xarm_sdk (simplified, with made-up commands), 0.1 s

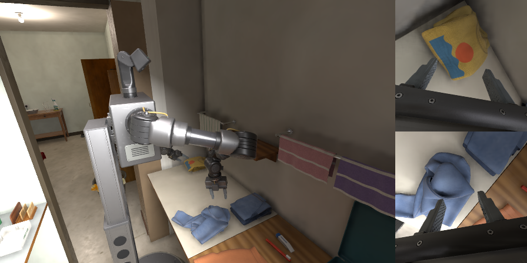R 418 -177 182, 17 1 -98, 80 -59 13, 60. L 421 469 113, 76 5 -64, 47 -72 50, 85. Base. Camera 0 -971 874, 34 88 -33, 92 -38 -5
right.set_servo_cartesian([418.1, -177.2, 181.8, 172.4, -6.5, 54.5])
right.set_gripper_position(462)
left.set_servo_cartesian([421.4, 468.7, 112.7, 142.1, -35.3, 57.5])
left.set_gripper_position(655)
base.move(0.0, 0.0, 0.0)

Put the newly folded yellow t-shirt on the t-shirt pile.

right.set_servo_cartesian([418.1, -177.0, 181.8, 172.4, -6.5, 54.5])
left.set_servo_cartesian([415.2, 469.4, 110.3, 136.3, -31.2, 65.7])
left.set_gripper_position(616)
